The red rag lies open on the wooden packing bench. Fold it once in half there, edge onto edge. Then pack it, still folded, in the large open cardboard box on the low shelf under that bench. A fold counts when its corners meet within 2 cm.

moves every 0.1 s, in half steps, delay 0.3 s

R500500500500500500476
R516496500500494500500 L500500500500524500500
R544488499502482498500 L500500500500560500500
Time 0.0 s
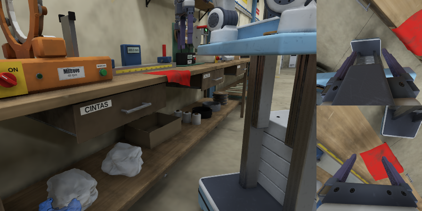C515 R534489542500600500516500401080e563381492 L527488444500600500484500599080e570382401

R569480497502472496500 L500500500500592500500
R579476496503468494500 L500500500500606500500
R581478496503466494500 L500500500500610500500
R583478497503466494500 L500500500500612500500
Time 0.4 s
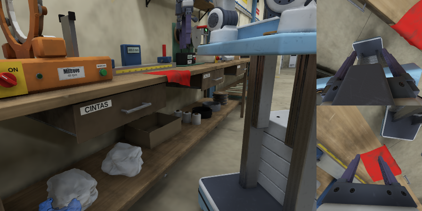C515 R538488542500600501522500402056e564381491 L527488444500600500504500600080e570382401

R583478497503466494500 L502500500500614500500
R583476497503468494500 L500500500500614500500
R583476497503468494500 L500500500500614500500
R583476497503468494500 L500500500500612500500
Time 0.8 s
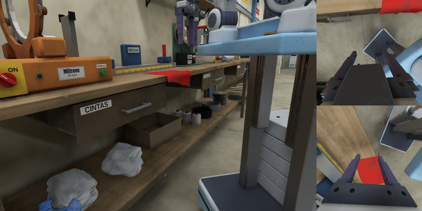C515 R552484541503600502541501409056e569379483 L527488444500600500564500577080e570382401

R581478496503466494500 L500500500500612500500
R581478496503466494500 L500500500500612500500
R581478496503466494500 L500498500500614500500
R583476497503466494500 L500498500500614500500
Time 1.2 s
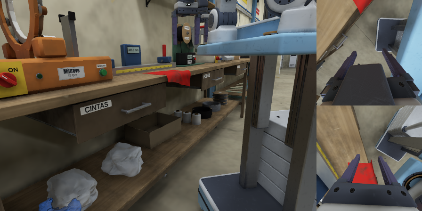C515 R566480541505600505558501418056e572379476 L527488444500600500598500520080e570383402

R565480497501474494500 L500500500500590500500
R538488498500484496500 L500500500500554502500
hold
hold
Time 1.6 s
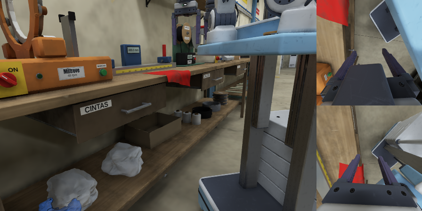C515 R580476540506600507573501432056e572379470 L527488444500600500589500455080e570383402

hold
hold
R500502500 L500502498
R500508500e500508500 L500508500e500508500
R500516500e500516500 L500516500e500516500
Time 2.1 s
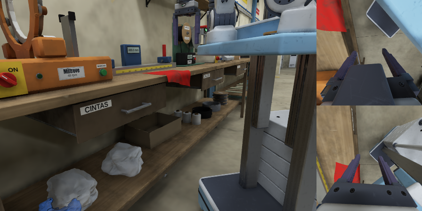C515 R583475540507599508576500435056e571379469 L527488444499600500581500442080e570382402

R500526500e500528500 L500526500e500528500
R500534500e500536500 L500534500e500536498
R500544500e500544500 L500544500e500544498
R500552500e500550502 L500552500e498550500
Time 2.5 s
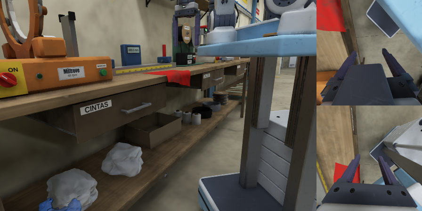C515 R583477540507599508576500435056e571381469 L527489444499600500581500442080e570384402

R500560500e500552504 L502560500e496554502
R500562500e500552504 L500562500e496554504
R500560500e500552504 L500560500e496554502
R500556500e500552502 L500554500e498552500
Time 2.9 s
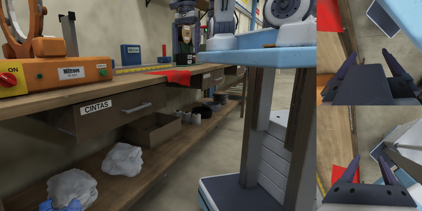C515 R583485540507599508576500435056e571387470 L527497444499600500581500442080e570391402

R500552500e500552500 L500552500e500552500
R500552500e500552500 L500552500e500552500
R500552500e500552500 L500552500e500552500
R500550500e500552498 L500550500e500552498
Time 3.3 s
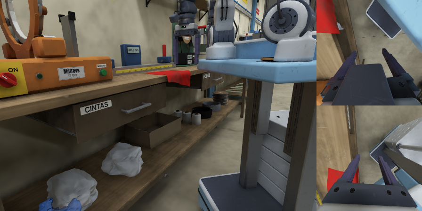C515 R583496540507599508576500435056e571396470 L527508444499600500581500442080e570400402

R500552500e500552500 L500552500e500552500
R500550500e500552498 L500550500e500552498
R502550500e500552498 L500550500e500552498
R502552500e500552500 L500552500e500552500
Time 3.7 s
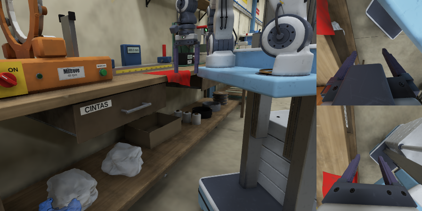C515 R583504540507599508576500435056e571405470 L527517444499600500581500442080e570409402

R500552500e500552500 L500552500e500552500
R500552500e500552498 L500550500e500552500
R500554498e500552500 L500552500e500552500
R500552500e500552498 L500552500e500552500
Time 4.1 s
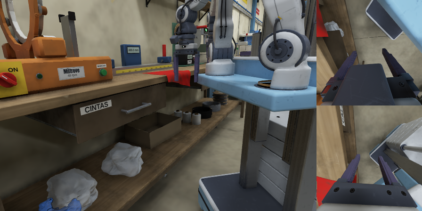C515 R583513540507599508576500435056e571414470 L527526444499600500581500442080e570418402

R500550500e500552498 L500552500e500552500
R500552500e500552500 L500552500e500552500
R500550500e500552498 L500550500e500552498
R500552500e500552500 L500552500e500552500
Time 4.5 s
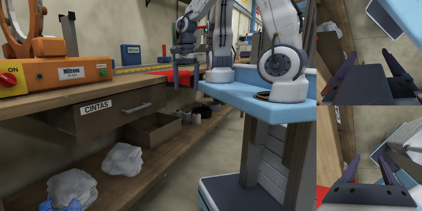C515 R583523540507599508576500435056e571423470 L527535444499600500581500442080e570427402

R500552500e500552500 L500552500e500552500
R500550500e500552498 L500550500e500552498
R500552500e500552500 L500552500e500552500
R500550500e500552498 L500550500e500552500
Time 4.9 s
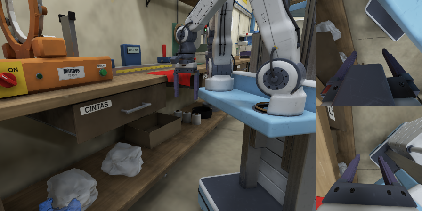C515 R583531540507599508576500435056e571432470 L527544444499600500581500442080e570436402

R500552500e500552500 L500552500e500552500
R500552500e500552500 L500552500e500552500
R500552500e500552500 L500552500e500552500
R500552500e500552500 L500552500e500552500
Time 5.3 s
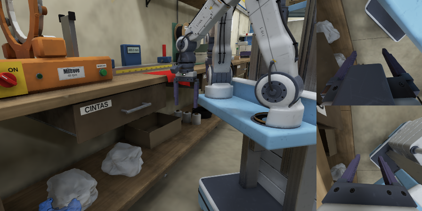C515 R583540540507599508576500435056e571441470 L527552444499600500581500442080e570445402

R500552500e500552500 L500552500e500552500
R500550500e500552498 L500550500e500552498
R500544500e499552494 L500544500e502550496
R500534500e499550492 L500534500e505546494
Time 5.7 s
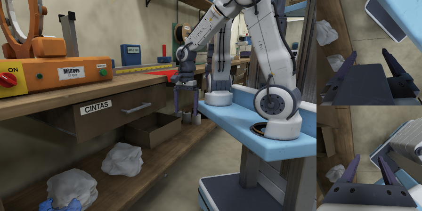C515 R583549540507599508576500435056e571450470 L527561444499600500581500442080e570454402

R500524500e499536494 L500524500e505534494
R500516500e500522496 L500516500e502520498
hold
hold
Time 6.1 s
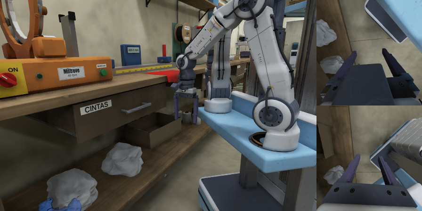C515 R583557540507599508576500435056e571459470 L526569444499600500581500442080e570462402

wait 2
R500504500 L502504500
R500510500e500510500 L502510500e500510500
R500520500e500520500 L500520500e500520500
R500530500e500532498 L500532498e500532498
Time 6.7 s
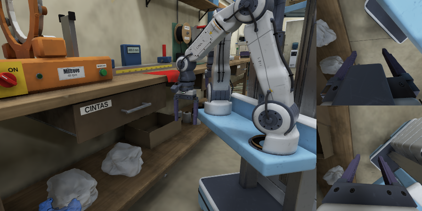C515 R583558540507599508576500435056e571462469 L526570444499600500581500442080e570465401

R500540500e500542498 L500540500e500540498
R500548500e500548500 L500548500e500548500
R500558500e500552502 L500556500e498552502
R502564500e501552506 L500564500e493554505
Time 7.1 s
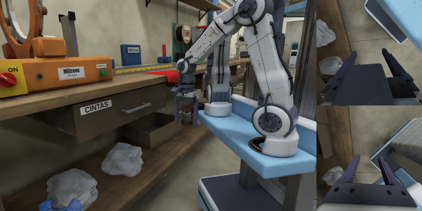C515 R583561540507599508576500435056e571465469 L527573444499600500581500442080e570468402

R502562500e500552504 L500562500e496554504
R500558500e500552502 L500558500e496554502
R500554500e500552500 L500554500e500552500
R500554500e500552500 L500552500e500552500
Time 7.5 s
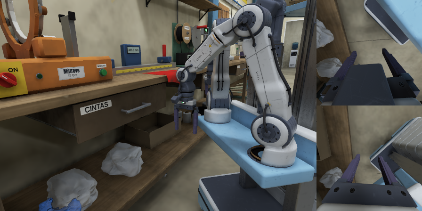C515 R583570540507599508576500435056e571473470 L527582444499600500581500442080e570476402

R500550500e500552498 L500550500e500552498
R500550500e500552498 L500550500e500552500
R500548500e500552498 L500550500e500552498
R500552500e500552500 L500552500e498552500
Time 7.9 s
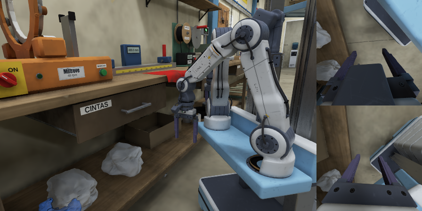C515 R583580540507599508576500435056e571482470 L527592444499600500581500442080e570486402

R500552500e500552500 L500552500e500552500
R500554500e500552500 L500554500e498552500
R500552500e500552500 L500552500e498552500
R500552500e500552500 L500550500e500552500
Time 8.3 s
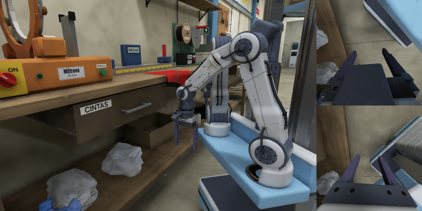C515 R583589540507599508576500435056e571491470 L527601444499600500581500442080e570494402

R500550500e500552498 L500548500e500552498
R500552500e500552500 L500552500e500552500
R500550500e500552498 L500552500e500552500
R500554500e500552500 L500554500e498552500
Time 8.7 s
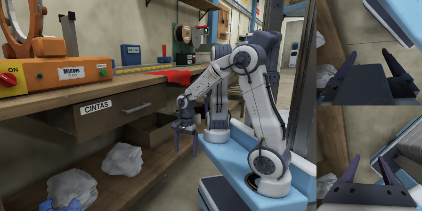C515 R583598540507599508576500435056e571500470 L527610444499600500581500442080e570503402

R500552500e500552498 L500552500e500552500
R500552500e500552500 L500552500e500552500
R500552500e500552500 L500552500e500552500
R500552500e500552498 L500552500e500552500
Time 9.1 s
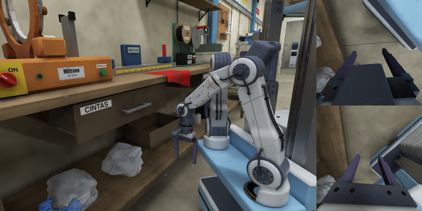C515 R583607540507599508576500435056e571509470 L527619444499600500581500442080e570512402

R500550500e500552498 L500550500e500552500
R500552500e500552498 L500552500e500552500
R500550500e500552498 L500550500e500552500
R500552500e500552500 L500552500e500552500
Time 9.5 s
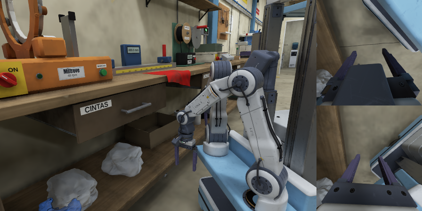C515 R583616540507599508576500435056e571518470 L527628444499600500581500442080e570521402

R500552500e500552500 L500552500e500552500
R500552500e500552500 L500552500e500552500
R500550500e500552498 L500550500e500552498
R500544500e499552494 L500544500e502550496
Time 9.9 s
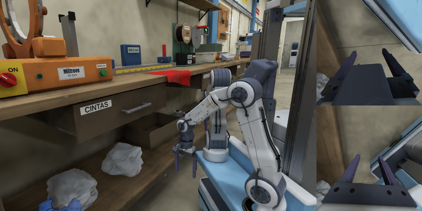C515 R583625540507599508576500435056e571527470 L527637444499600500581500442080e570530402

R500534500e499548492 L500534500e505546494
R500524500e499536494 L500524500e504534496
R500514500e500520498 L500514500
hold
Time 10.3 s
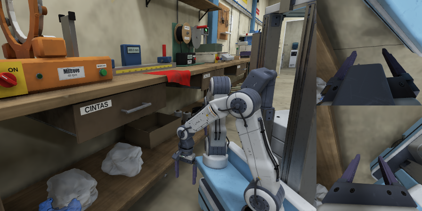C515 R583634540507599508576500435056e571536470 L527646444499600500581500442080e570539402

hold
R495502506502500500494
R469496527506498503500
R436490554512498505500
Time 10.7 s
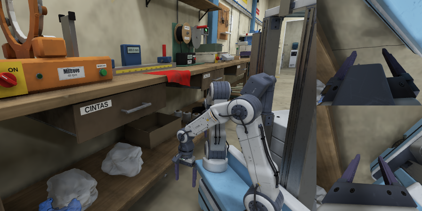C515 R583636540507599508576500435056e571541469 L527649444499600500581500442080e571544401

R412484575515498506500
R403482582517498508500
R401482582517496508500
R401482582517496508500
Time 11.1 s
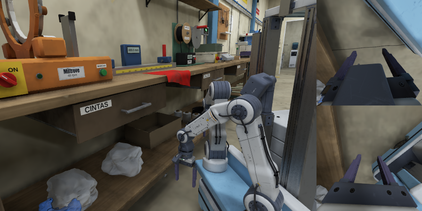C515 R579636544506599511576502436050e572541471 L527649444499600500581500442080e570544401

R401482582517496506500
R401484582517496506500
R401486582515496506500
R403490580512496503500
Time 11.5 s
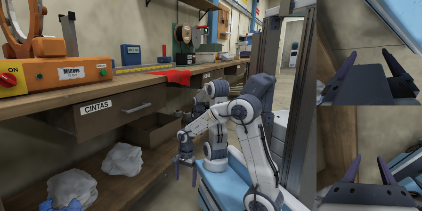C515 R562633558502598520577511438050e572540479 L527649444499600500581500442080e570544401

R405492578510498501500
R408496575508498501500
R410498573508498501500
R412500571506500499500
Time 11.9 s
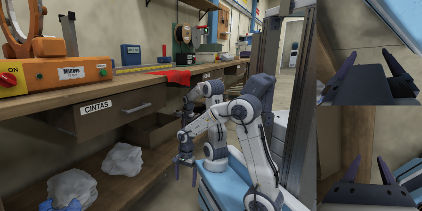C515 R546630572500596529578518441050e568541489 L527649444499600500581500442080e570544401

R414502569504500496500
R417504566
R421504564502500496500
R423506562502500496500
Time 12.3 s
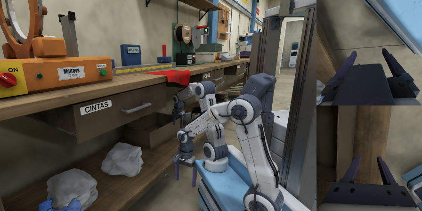C515 R530630585500594533579520442050e560545502 L527649444499600500581500442080e570544401

R425506560502500496500
R427506559502502496500
R430504555502502496500
R436504550
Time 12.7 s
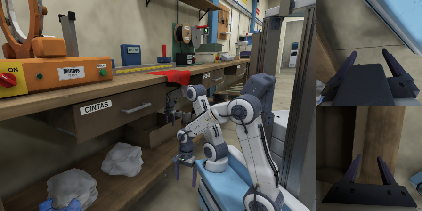C515 R516630597503594534579518442050e550552514 L527649444499600500581500442080e570544401

R456504534500500498500
R478502518
hold
hold
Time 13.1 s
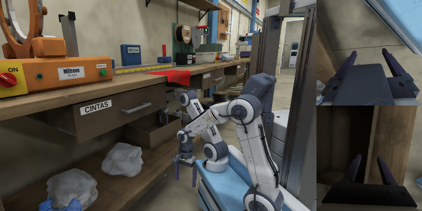C515 R504631606505594534579517441050e541563524 L527649444499600500581500442080e570544401

hold
hold
hold
hold
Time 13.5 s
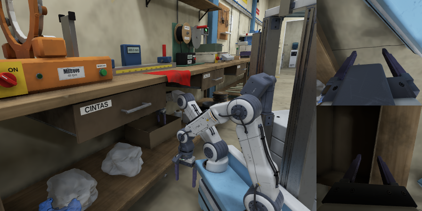C515 R501631609506594534579516441050e539566526 L527649444499600500581500442080e570544401

R507520493493504489500
R512542483486508480500
R512558481484508478500
R509558487488506485500
R507554493493504491500
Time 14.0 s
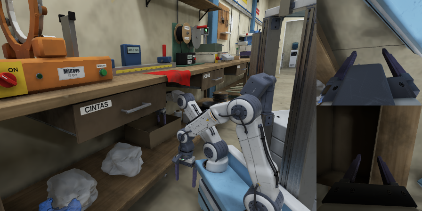C515 R502632608507594533579515441050e538566526 L527649444499600500581500442080e570544401

R504548496494502495500
R502544498
R500538500498500498500
R500526500
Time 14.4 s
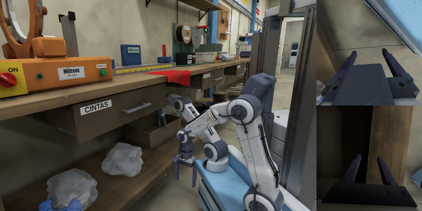C515 R503642606518595525578502437050e534573530 L527649444499600500581500442080e570544401

hold
hold
hold
R500500500500500500493
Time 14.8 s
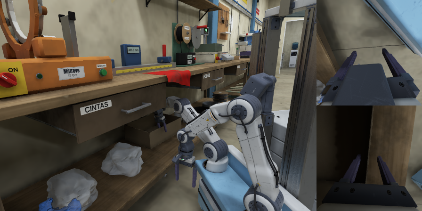C515 R504649606519595524577500437050e533575531 L527649444499600500581500442080e570544401

hold
R500500500500500500493
hold
R500498500500500500493
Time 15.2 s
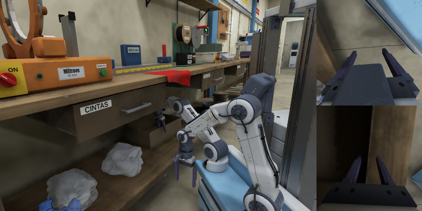C515 R504649606520595524577500437043e533575531 L527649444499600500581500442080e570544401

hold
R500498500500500500493
R500500500
R500500500500500500493
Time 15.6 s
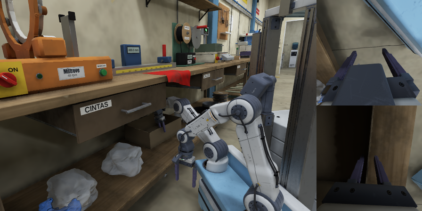C515 R504649606520595524577500437029e533575532 L527649444499600500581500442080e570544401

hold
R500500500500500500494
hold
R500500500500500500497
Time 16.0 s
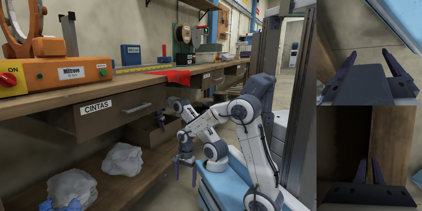C515 R504649606520595524577500437015e533575532 L527649444499600500581500442080e570544401

hold
R500500500500500500497
hold
hold
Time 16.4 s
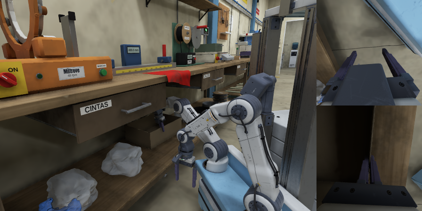C515 R504649606520595524577500437004e533575532 L527649444499600500581500442080e570544401

R500500500500500500504
hold
hold
hold
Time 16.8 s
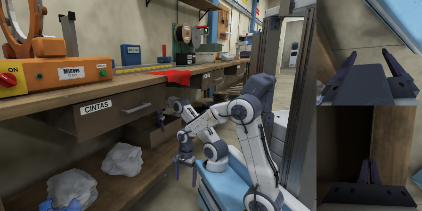C515 R504649606520595524577500437004e533575532 L527649444499600500581500442080e570544401

hold
R507500489
R513500475
R522500460
R528498449
R535498437
R540498430
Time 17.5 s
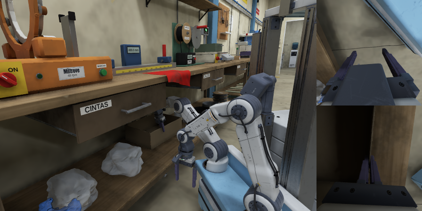C515 R504649604519595524577500437004e534573530 L527649444499600500581500442080e570544401

R542498422
R545498418
R547498414
R549498413
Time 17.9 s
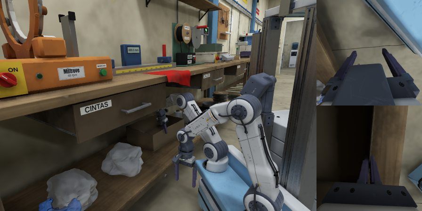C515 R510649594519595524577500437004e538564523 L527649444499600500581500442080e570544401

R550498411
R550498409
R550500409
R548500411
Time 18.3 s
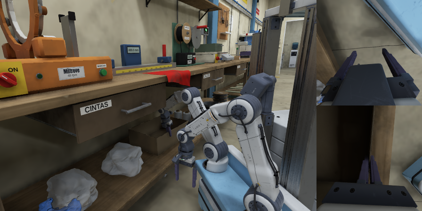C515 R517649580519595524578500437004e545554513 L527649444499600500581500442080e570544401

R547498412
R547500414
R545500418
R542500422
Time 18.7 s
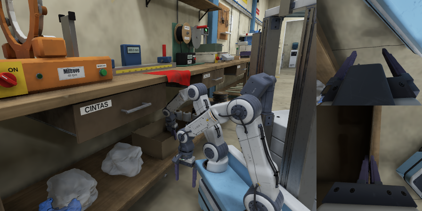C515 R526649564520595524578500437004e552547502 L527649444499600500581500442080e570544401

R540500430
R535500437
R527500451
R522500462
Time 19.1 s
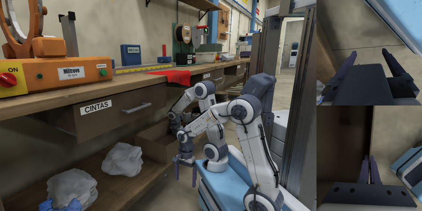C515 R533649550520595524577500437004e559543491 L527649444499600500581500442080e570544401

R513502475
hold
hold
hold
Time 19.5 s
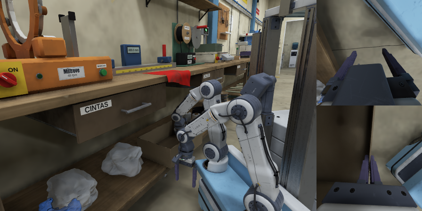C515 R539649540520595524577500437004e565541484 L527649444499600500581500442080e570544401

hold
R500500500500500500540
hold
R500500500
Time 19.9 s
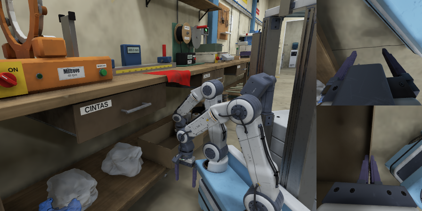C515 R539649539520595524577500437004e566541483 L527649444499600500581500442080e570544401

hold
R502490502498500502500
R504470504
R507450509496500504500
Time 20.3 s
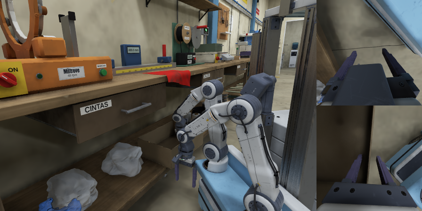C515 R539649539520595524577500437044e566541483 L527649444499600500581500442080e570544401

R509436511494500503500
R519430514493500505500
R534430520491500507500
R556442526489500509500
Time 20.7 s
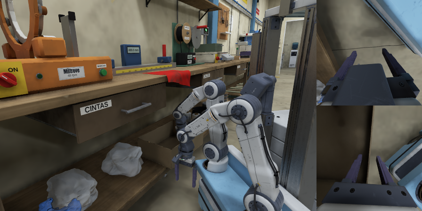C515 R540644540518596523577500437044e568541481 L527649444499600500581500442080e570544401

R575462534489500509500
R593484532489502509500
R606500525489502507500
R613508512491502505500
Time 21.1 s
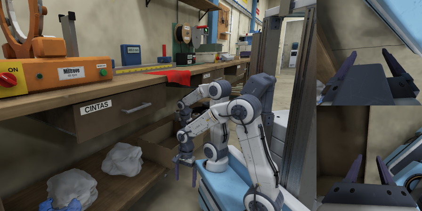C515 R547633543514598517577500437044e573540476 L527649444499600500581500442080e570544401

R615514496493500505500
R615518478496500504500
R614520466496502504500
R594518468
